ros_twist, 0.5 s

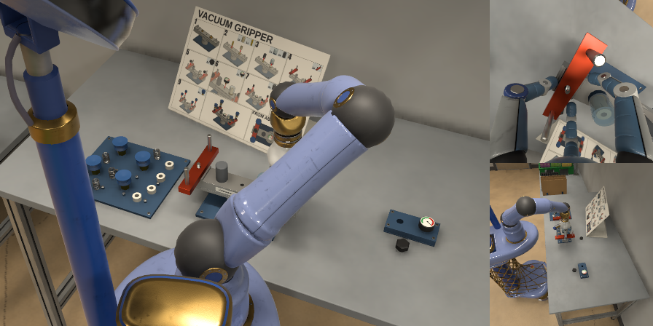R 416 -116 114, -3 -5 -100, 29 96 -6, 54, tips 0 -33 147, 35 18 149, -29 17 147. Base. Camera -602 -137 1145, 73 9 -68, 13 -99 1

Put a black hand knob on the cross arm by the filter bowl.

twist: {linear: {x: -0.004, y: -0.009, z: 0.084}, angular: {x: 0.07, y: -0.04, z: 0.01}}
gripper: {position: 0.050}
thumb: {thumb_x: 0.000, thumb_y: 0.000, thumb_z: 0.000}
index: {index_x: -0.006, index_y: 0.000, index_z: -0.002}
middle: {middle_x: 0.000, middle_y: 0.000, middle_z: 0.000}
cmd_vel: {linear: {x: 0.000, y: 0.000}, angular: {z: 0.000}}
